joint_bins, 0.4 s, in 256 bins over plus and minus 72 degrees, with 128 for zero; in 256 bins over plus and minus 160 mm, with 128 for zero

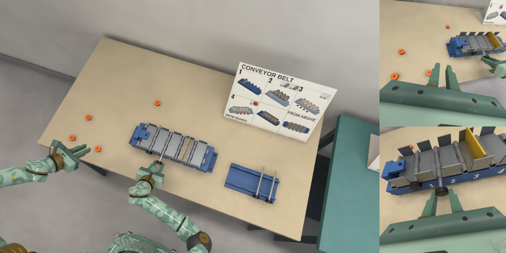R joints 56 11 -79 93 31 -99 -71, 546 8 48, 77 1 -64, 2 -100 0, 29. L joints 114 81 -125 132 51 -43 -113, 481 292 177, 72 -26 -64, -34 -94 0, 15. Torso joints 350. Base. Camera 326 -229 1219, 35 13 -93, 34 -94 0

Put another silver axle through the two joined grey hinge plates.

132 126 128 118 128 138 123 44 128 128 128 128 128 128 128 36 128 128 128 128
